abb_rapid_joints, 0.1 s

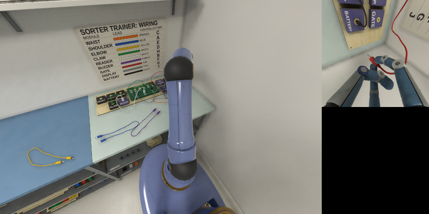R joints 14 33 -27 85 38 25 -30, 639 -363 182, 60 -34 -72, 62 -37 69, 16, tips 0 28 100, 10 1 144, -11 1 144. Torso joints 454. Base. Camera 9 117 654, 57 -28 -77, -44 -90 0
MoveAbsJ [14.4,32.5,-26.9,84.8,38.5,25.3,-30.4], vmax, fine, tool0;
g_MoveTo 16.2;
Set_thumb [0.0,27.5,99.8];
Set_index [10.2,0.9,144.4];
Set_middle [-10.5,1.0,144.2];
Set_torso [454.1];
Set_base [0.0,0.0,0.0];

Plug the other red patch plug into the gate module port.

MoveAbsJ [13.4,37.1,-23.2,81.4,41.3,17.4,-30.9], vmax, fine, tool0;
g_MoveTo 1.4;
Set_thumb [0.0,27.6,99.7];
Set_index [-3.7,-1.6,137.1];
Set_middle [3.3,-1.6,137.0];
Set_base [0.0,-0.2,0.0];
